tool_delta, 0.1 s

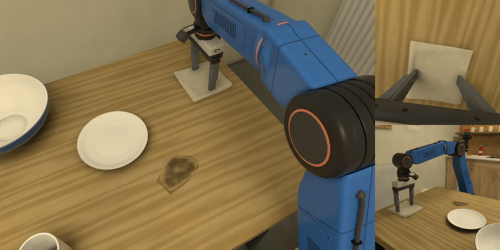R 44 631 680, -1 100 1, -47 -1 88, 100. Camera 647, -1 80 60, 100 2 0

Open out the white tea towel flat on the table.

R500505483500500500490
